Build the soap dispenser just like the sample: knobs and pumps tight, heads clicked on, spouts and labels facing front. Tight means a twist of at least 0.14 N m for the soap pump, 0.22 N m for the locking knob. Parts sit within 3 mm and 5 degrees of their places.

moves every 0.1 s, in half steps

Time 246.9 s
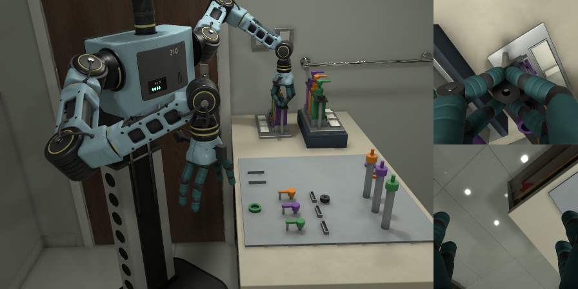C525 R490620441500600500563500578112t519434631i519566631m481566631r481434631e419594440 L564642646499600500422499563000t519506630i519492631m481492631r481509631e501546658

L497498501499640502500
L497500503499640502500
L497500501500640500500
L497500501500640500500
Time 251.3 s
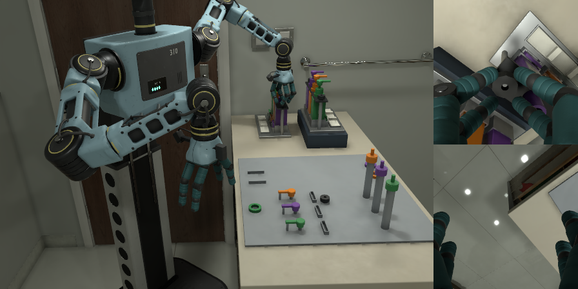C525 R490620441500600500563500578112t519434631i519566631m481566631r481434631e420594440 L564640646499600501430499572015t519516631i519485631m481484631r481515631e501543657

L497498501499358497500
L497498501501358498500
L497498501501360498500
L496498499500360500500
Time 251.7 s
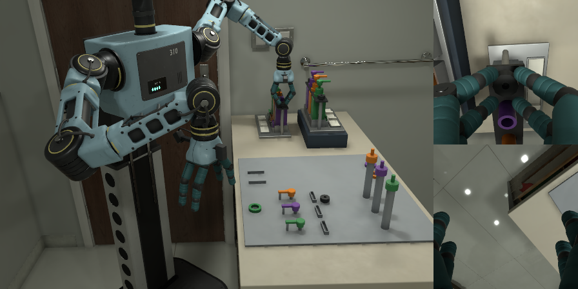C525 R490620441500600500563500578112t519434631i519566631m481566631r481434631e420594440 L564639646500600500400500497015t519516631i519485631m481484631r481515631e503540656

L496498500500360500500
L496498499501360498500
L497498501501360498500
L498498499501360498500
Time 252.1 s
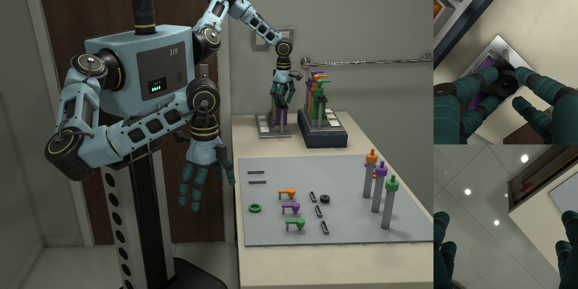C525 R490620441500600500563500578112t519434631i519566631m481566631r481434631e420594440 L564639646500600500434500425015t519516631i519485631m481484631r481515631e505537653

L498498499501360498500
L498498499501360498500
L498498499501360498500
L497498501501360498500
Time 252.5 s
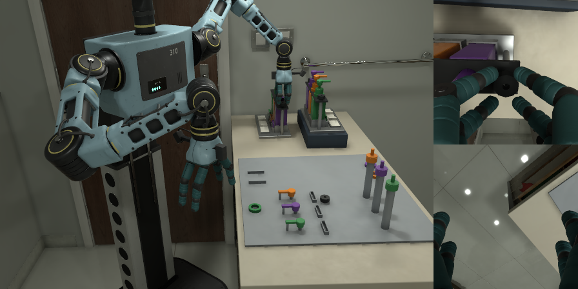C525 R490620441500600500563500578112t519434631i519566631m481566631r481434631e420594440 L564639646500600501510501400015t519516631i519485631m481484631r481515631e508533650

L496498500501360498500
L496498500500374500500
L496500499500400500500
L498500499500432500500
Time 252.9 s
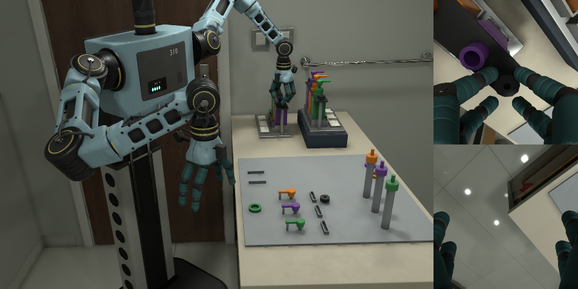C525 R490620441500600500563500578112t519434631i519566631m481566631r481434631e420594440 L564639646500600501575501433015t519516631i519485631m481484631r481515631e511529646

hold
L497498501
hold
hold
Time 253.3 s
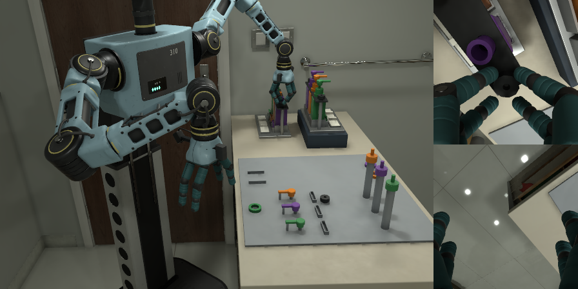C525 R490620441500600500563500578112t519434631i519566631m481566631r481434631e420594440 L564639646500600501584501446015t519516631i519485631m481484631r481515631e512529645

hold
L497502501
L497506501
L499510502
L499512502
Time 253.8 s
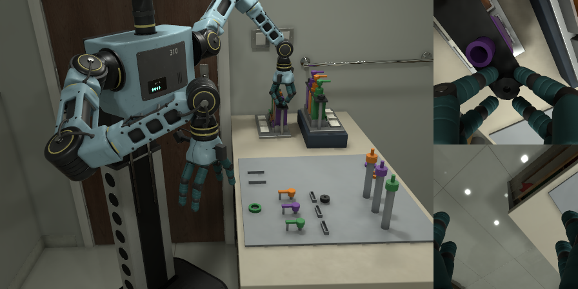C525 R490620441500600500563500578112t519434631i519566631m481566631r481434631e420594440 L564640646500600501584501446015t519516631i519485631m481484631r481515631e512529645

hold
hold
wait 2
Lt500494500i500505500m500506500r500495500
hold
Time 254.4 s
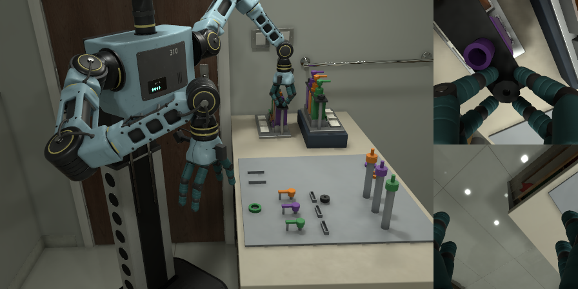C525 R490620441500600500563500578112t519434631i519566631m481566631r481434631e420594440 L564642647500600501584501446015t519516631i519485631m481484631r481515631e513530645

Lt500494500i500505500r500500501
Lt500494500i500505500m500501500r500501500
Lt500494500i500505500m500500499
Li500505500
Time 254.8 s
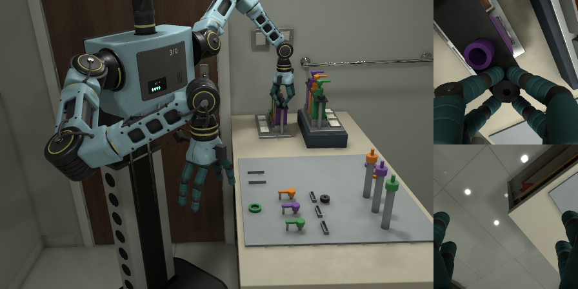C525 R490620441500600500563500578112t519434631i519566631m481566631r481434631e420594440 L564642647500600501584501446002t519508632i519490631m481487632r481515632e513530645

Lt500498499i500501500m500503499r500497499
Lt500496497i500505497m500508497r500492497
Lt500493496i500510495m500513495r500487495
Lr500489496
Lt500495498i500507497m500509497r500492497
Lr500492497
L498498499501502498500
L498498499501518498500
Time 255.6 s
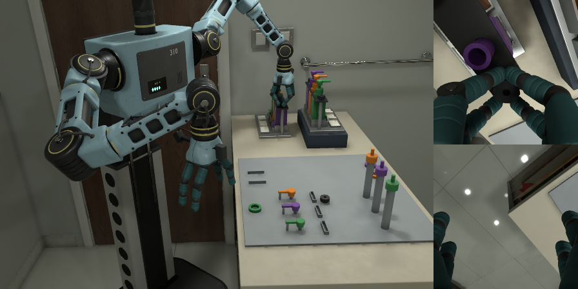C525 R490620441500600500563500578112t519434631i519566631m481566631r481434631e420594440 L564642646500600501584501445000t519505631i519493631m481489631r481513631e513530645

L497500501500540500500
L497500501498566499500
L497500501497588501500t499496498
L497500501498610499500
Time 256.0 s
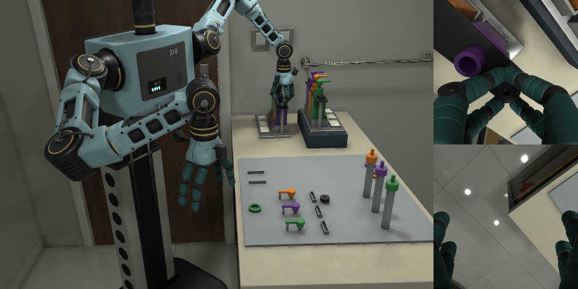C525 R490620441500600500563500578112t519434631i519566631m481566631r481434631e420594440 L564642647500600500568500426000t520503630i519494630m481491631r481512631e511532648

L498500499500626500500i500506497m500508497r500491497
L498500499500636500500t499497498i500507496m500508496r500490496
L498502499500640500500t499496498i500508496m500509496r500489496
L498502499499640502500
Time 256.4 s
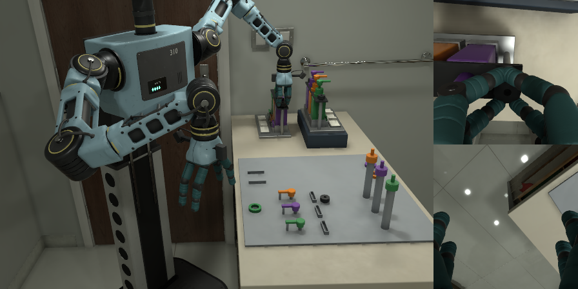C525 R490620441500600500563500578112t519434631i519566631m481566631r481434631e420594440 L565642647500600500501500400000t519503629i519495630m481492630r481512631e508536651

L496500500499640502500m500509496
L496500500499640502500
L496500500497640501500
L496500500497640501500
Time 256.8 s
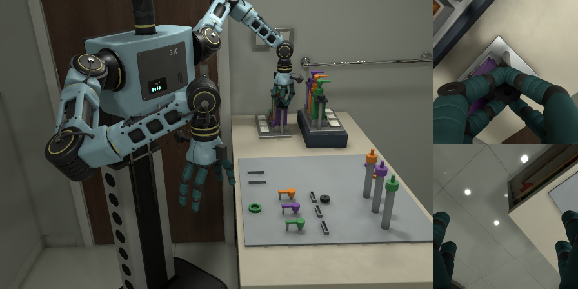C525 R490620441500600500563500578112t519434631i519566631m481566631r481434631e419594440 L565642646499600500428499431000t519502629i519495629m481493630r481511630e506539654

L495500502497640501500
L495500502500640500500
L495500502500640500500
L494500504500642500500
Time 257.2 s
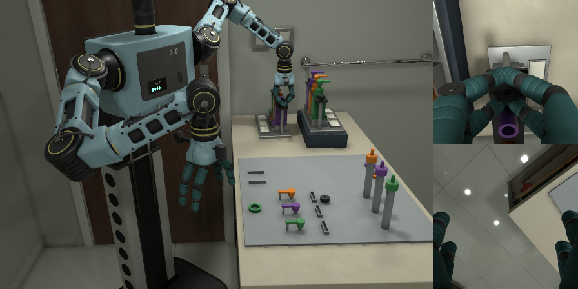C525 R490620441500600500563500578112t519434631i519566631m481566631r481434631e419594440 L565642646499600500401499516000t519502629i519495629m481493630r481511630e504542656

L496500505499640502500
L496500505499640502500
L496500505499640502500
L496500505499640502500
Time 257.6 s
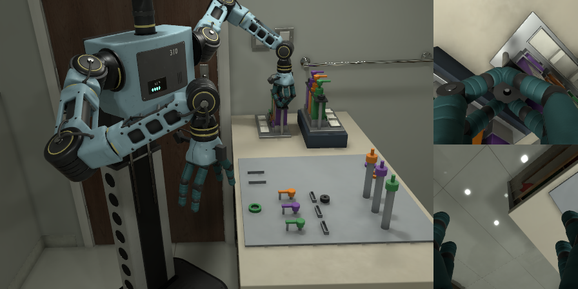C525 R490620441500600500563500578112t519434631i519566631m481566631r481434631e419594440 L565642645499600501445499583000t520501629i519493630m481492630r481510630e502545658

L498500506499640502500
L498500506500640500500
L498502506500640500500
L498500506500640500500
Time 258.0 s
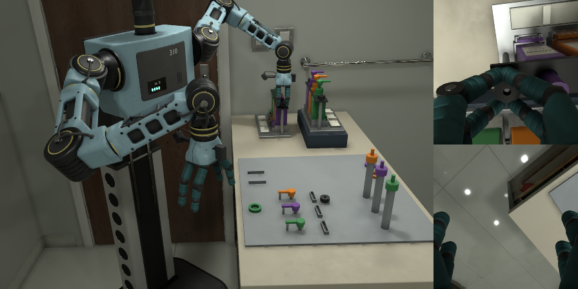C525 R490620441500600500563500578112t519434631i519566631m481566631r481434631e419594440 L564642645499600501523499597000t520501628i519493630m481492630r481510630e501547659

L500500506499640502500
L500500506499642502500
L500502506500636500500
L500500504500614500500
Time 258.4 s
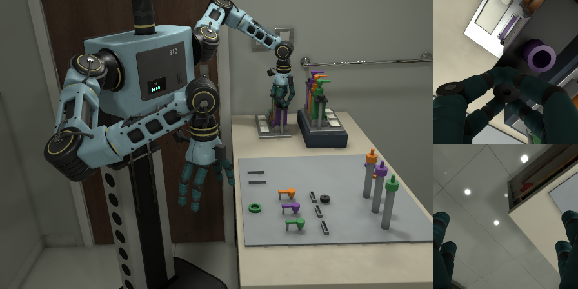C525 R490620441500600500563500578112t519434631i519566631m481566631r481434631e420594440 L564642646499600501582500558000t520501628i519493630m481492630r481510630e500548659

L500500504500586500500
L500500504500550500500
hold
hold
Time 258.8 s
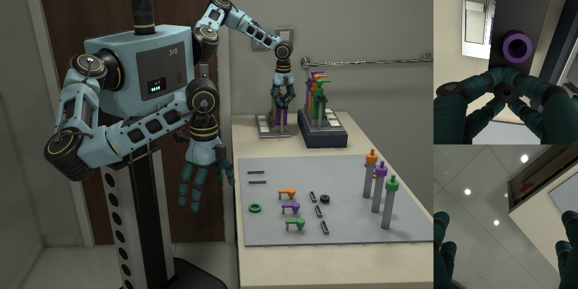C525 R490620441500600500563500578112t519434631i519566631m481566631r481434631e420594440 L564642646500600501599500513000t519501628i519493630m481492630r481510630e500549660

hold
L501500503500500500500
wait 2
L499500502t499499499i500508496m500508496r500493496
Lt499505501i500502498m500502498r500498498
